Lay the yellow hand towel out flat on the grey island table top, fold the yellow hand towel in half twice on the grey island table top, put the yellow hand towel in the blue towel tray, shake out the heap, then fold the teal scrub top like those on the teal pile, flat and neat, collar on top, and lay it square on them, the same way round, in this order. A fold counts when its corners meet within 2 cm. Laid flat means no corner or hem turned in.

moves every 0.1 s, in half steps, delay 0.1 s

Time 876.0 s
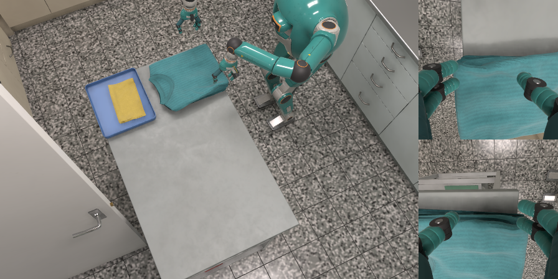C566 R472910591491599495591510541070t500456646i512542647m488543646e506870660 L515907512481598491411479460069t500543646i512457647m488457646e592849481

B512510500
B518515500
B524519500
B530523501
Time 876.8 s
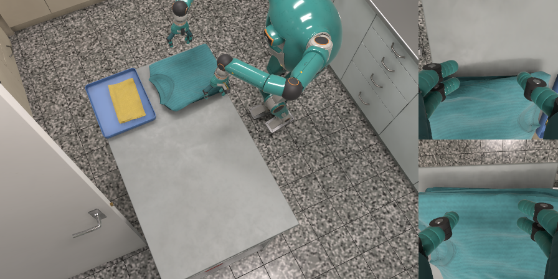C566 R458910564491599495591510541070t500456646i512542647m488543646e492870634 L501907485481598491411479460069t500543646i512457647m488457646e578849455

B546537501
B547538500
B547538500
B547537501
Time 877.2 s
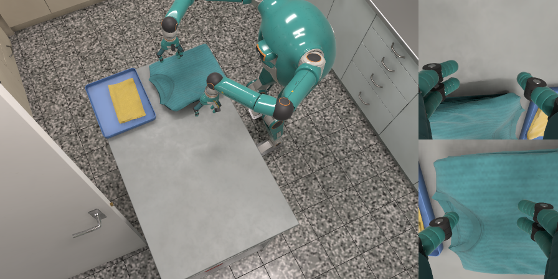C566 R446910541491599495591510541070t500456646i512542647m488543646e481870610 L489907462481598491411479460069t500543646i512457647m488457646e566849432

B545536501
B543534500
B540532500
B537529501
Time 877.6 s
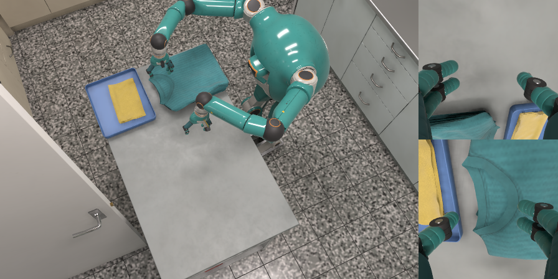C566 R435910519491599495591510541070t500456646i512542647m488543646e469870589 L478907440481598491411479460069t500543646i512457647m488457646e556849410

B533526501
B528522500
B522517500
B516513500
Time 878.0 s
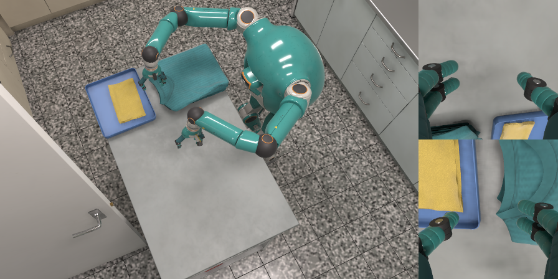C566 R428911505491600496591510541070t500456646i512542647m488543646e462870574 L471908426481598492411479459069t500544646i512457647m488457646e548849396

B510508500
B505504500
hold
hold
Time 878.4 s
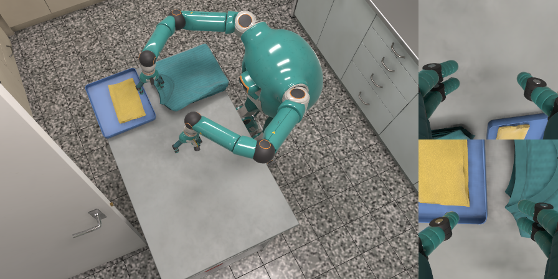C566 R426910502491599495591510541070t500456646i512542647m488543646e460870571 L469907423481598491411479459069t500544646i512457647m488457646e547849393

hold
hold
hold
R487518518503500497500t500505500i500495500m500495500
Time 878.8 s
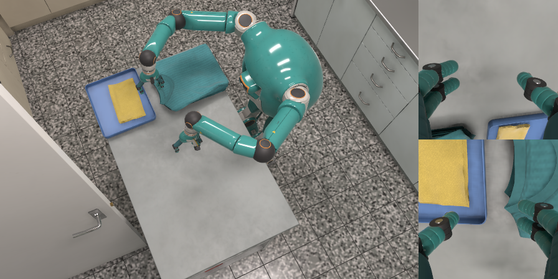C566 R426910502491599495591510541070t500456646i512542647m488543646e460870571 L470907423481598491411479459069t500544646i512457647m488457646e547849393

R472536537504500493500t500509500i500491500m500491500
R466544547502500491500t500503500i500498500m500497500
R463542547504500493500t500510498i500492499m500492499
R466540547504500493500t500506500i500494500m500494500
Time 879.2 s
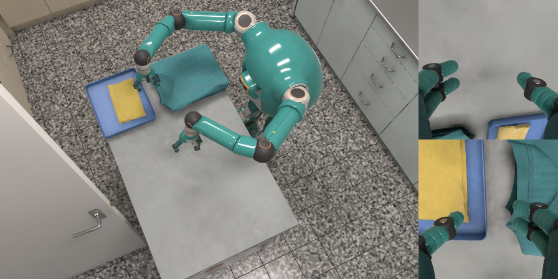C566 R420919511497600498591504542057t500463645i512537647m488537646e461873574 L470907423481598491411479459069t500544646i512457647m488457646e547849393

R470536543504502493500t500502500i500498500m500498500
R481524526t500510498i500491499m500491499
Rt500503500i500497500m500497500
R499500501t500504500i500495500m500496500
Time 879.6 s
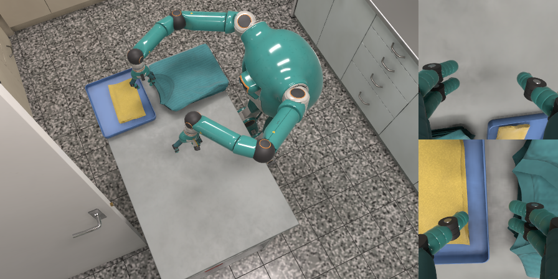C566 R415924517500600500591500541040t500472644i512529646m488529646e461875575 L470907423481598491411479459069t500544646i512457647m488457646e547849393

Rt500502500m500499500
R500500500t500513497i500490498m500491498
Rt500502501i500497501m500497501
R500510494t500500502i500498501m500497501
R499526489t500502500i500497500m500498500
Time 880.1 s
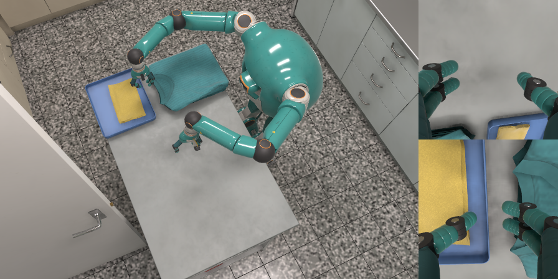C566 R415924517500600500591500541028t500479643i512523646m488524645e461875575 L470907423481598491411479459069t500544646i512457647m488457646e547849393

R499538486t500501500i500497500m500497500
R499540486t500507498i500494498m500495499
R499538486500502500500t500511497i500491498m500491498
R502538486t500501500i500499500m500499500
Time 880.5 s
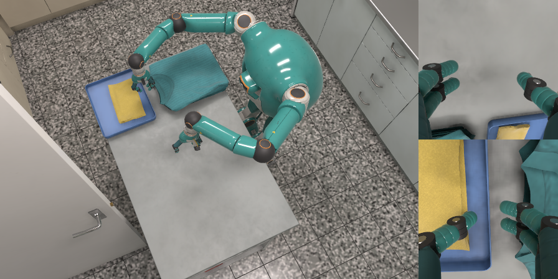C566 R415932514500600500591500541023t500480644i512520646m488521646e461879572 L470907423481598491411479459069t500544646i512457647m488457646e547849393

R504534487t500507498i500493499m500494499
R501528496t500495502i500503501m500503501
R500520500t500503500i500497500m500497500
R499520501t500495502i500504501m500502501
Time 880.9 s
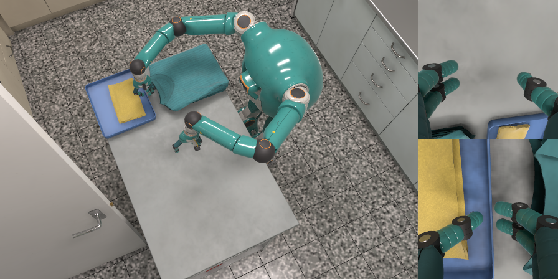C566 R415939512500600500592500540015t500484644i512516645m488517645e461882571 L470907423481598491411479459069t500544646i512457647m488457646e547849393

R499520501i500503501
R499520501m500502501
R499514499t500498501
hold
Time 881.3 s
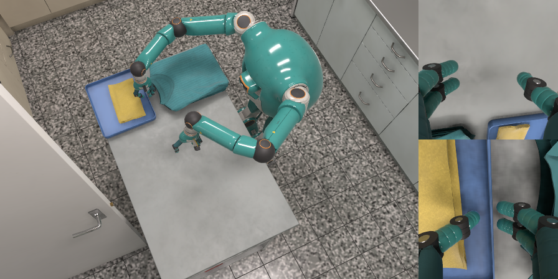C566 R415942512500600500592500540020t500481645i512518646m488518646e461884571 L470907423481598491411479459069t500544646i512457647m488457646e547849393

hold
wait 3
R500500503t500499500
hold
hold
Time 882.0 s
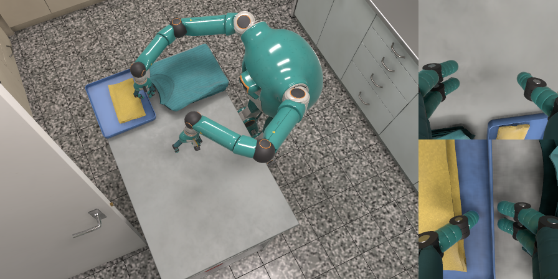C566 R415943512500600500592500540022t500480645i512519646m488519646e461884571 L470907423481598491411479459069t500544646i512457647m488457646e547849393

Rt500501500
Rt500505500i500496500m500495500
hold
Rt500505500i500495500
Rt500502500i500498500m500499500
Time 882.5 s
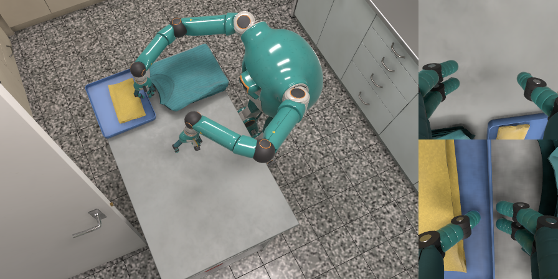C566 R415943512500600500592500540015t500484645i512516646m488515646e461884571 L470907423481598491411479459069t500544646i512457647m488457646e547849393

Rt500507497i500495498m500495498
Rt500515494i500489496m500488496
Rt500520490i500484493m500484493
Rt500514493i500488495m500487495
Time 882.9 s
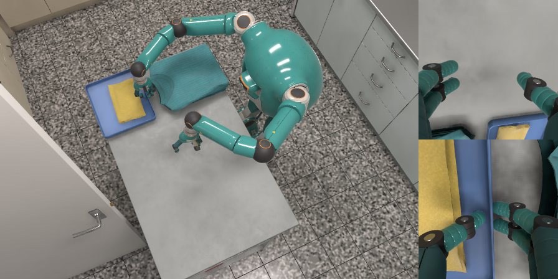C566 R415943512500600500592500540000t500493642i512509645m488509645e461884571 L470907423481598491411479459069t500544646i512457647m488457646e547849393

Rt500516490i500486493m500485493
Rt500516491i500486494
Rt500517491i500485494m500484493
hold
Rt500518490i500485493
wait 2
R500500494500498500500 L504500496
R499498483500496500500 L511498488
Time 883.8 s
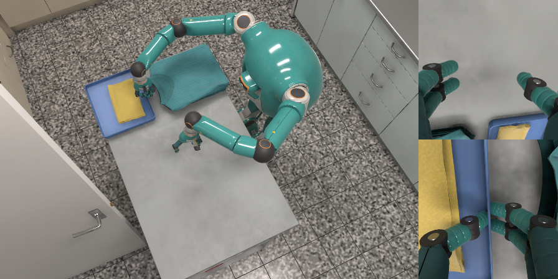C566 R415943512500600500592500540000t500494642i512508645m488508645e461884571 L470907423481598491411479459069t500544646i512457647m488457646e547849393

R500498473500494500500 L516498485
R501498472500494500500 L518500484
R507498469499494501500 L524498476
R512498463499494501500 L534498469501500499500
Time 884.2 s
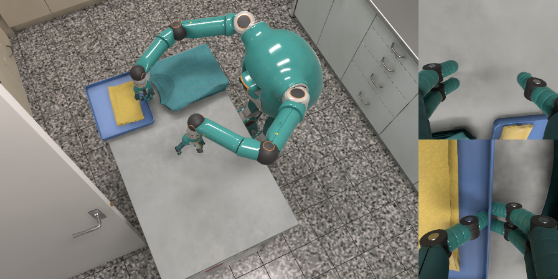C566 R416943506500600500590500544000t500494643i512509645m488507645e461884566 L474907419481598491411479459069t500544646i512457647m488457646e552849390

R519498455500494500500 L541496464
R520498454500494500500i500483492m500486493 L542496463500500497500
R522498455 L541496461
R521498457500496500500 L539496460500500497500
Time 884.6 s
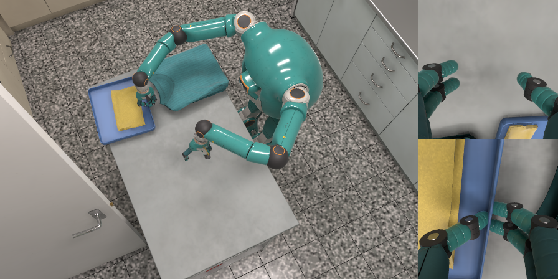C566 R420943496500600500588500547000t500493643i512510645m488506645e461884559 L483906411482598491411480459069t500544646i512457647m488457646e561849386

R521498457500494500500 L539496460503500497500
R520498454500494500500 L539498463e547494486
R520498454500494500500i500481491m500488494 L539498463
R521498457499494501500 L539498463500500497500
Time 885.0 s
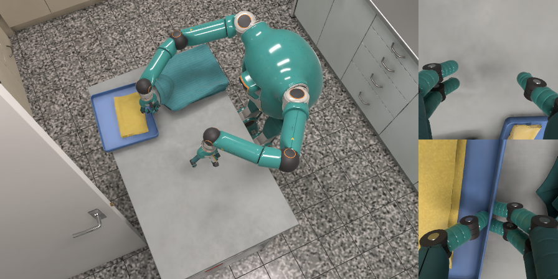C566 R424943488500600500587500550000t500493643i512510645m488506645e462884553 L490906404483598493411482459069t500544646i512457647m488457646e569849383

R521498457 L539498460
R523498454 L538496458
R526498451 L539496457500500497500
R527500449499498501500 L540498456
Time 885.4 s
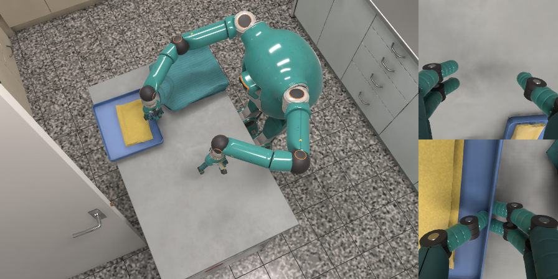C566 R428943478500600500586500551000t500493643i512510645m488506645e463884546 L498905395485599493410483459069t500544646i512457647m488457646e579849381

R524500449 L539496457501500499500
R524500449 L539496460501500499500
R526498451 L540494458
R527498449 L539494457500500497500
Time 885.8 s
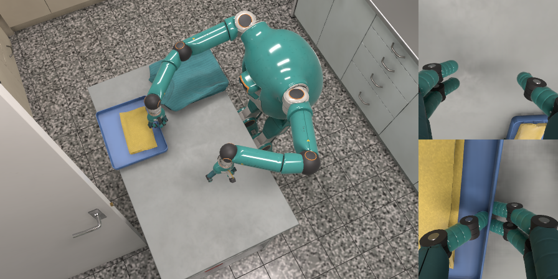C566 R435943466499600500586501552000t500493643i512510645m488506645e467884534 L508904385486599494410485459069t500544646i512457647m488457646e591849380

R527498449499500501500 L537492456
R524498449 L537494456501500499500
R517496464 L530496467501500499500
R509498484
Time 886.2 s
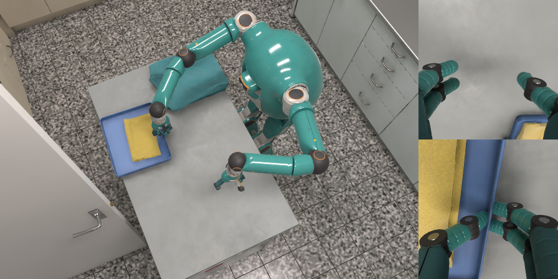C566 R440943456499600499586501551000t500493643i512510645m488506645e472883525 L516903376487599494410486459069t500544646i512457647m488457646e598849381

L501500499
R499498501
hold
R507498490
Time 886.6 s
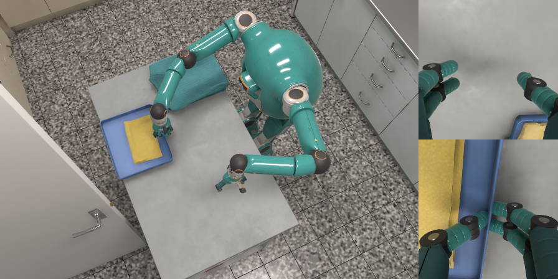C566 R440943456499600499586501551000t500493643i512510645m488506645e472883524 L516903376488599494410486459069t500544646i512457647m488457646e598849381

R520500475500498503500
R527500465
R528498463
R528498463499500501500
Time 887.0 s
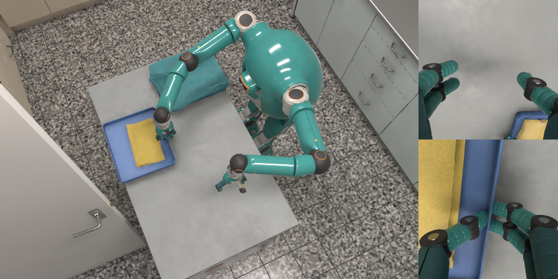C566 R445943450498600499586502552000t500493643i512510645m488506645e475883519 L516903376488599494410486459069t500544646i512457647m488457646e598849381

R525498463
R524496462499498501500
R526498462
R528500460499498501500
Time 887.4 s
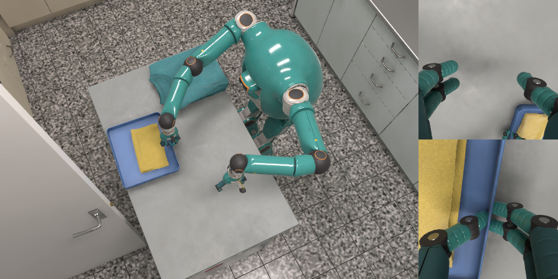C566 R449943443497600499585503552000t500493643i512510645m488506645e479882513 L516903376488599494410486459069t500544646i512457647m488457646e598849381

R526498462
R528498469499500501500
R533500476
R534498480499502501500t500519489i500481490m500489495
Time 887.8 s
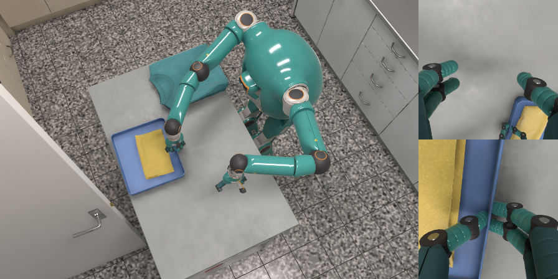C566 R457943435497600498586504552000t500493643i512510645m488506645e487881505 L516903376488599494410486459069t500544646i512457647m488457646e598849381

R537498483
R539498484
R539500484500502500500
R537498483
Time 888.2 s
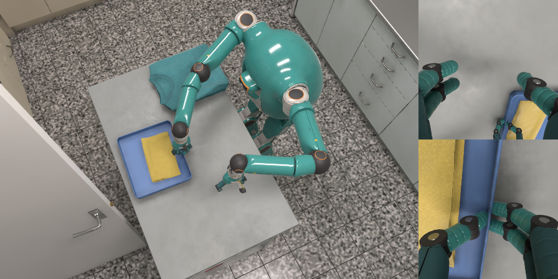C566 R465943431496600498586504550000t500493643i512510645m488506645e488882504 L516903376488599494410486459069t500544646i512457647m488457646e598849381

R537498483500502500500
R540498488500502500500
R540498501500502500500
R540498509500502500500
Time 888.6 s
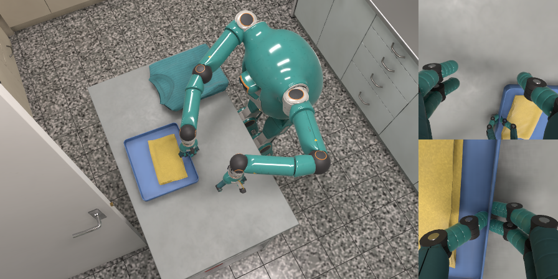C566 R472943429496600498587504549000t500493643i512509645m488506645e490882503 L516903376488599494410486459069t500544646i512457647m488457646e598849381

R542498511500502500500
R543500509501502499500
R540500509501502499500
R540498509501502499500e493514510
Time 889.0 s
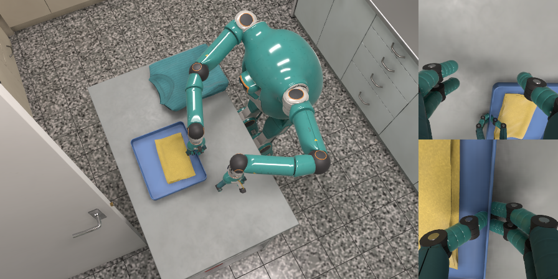C566 R482943431496600499588504547000t500493643i512509645m488507645e485884507 L516903376488599494410486459069t500544646i512457647m488457646e598849381

R539498511501504499500
R539498511
R539498511500502500500
R537500509499502499500
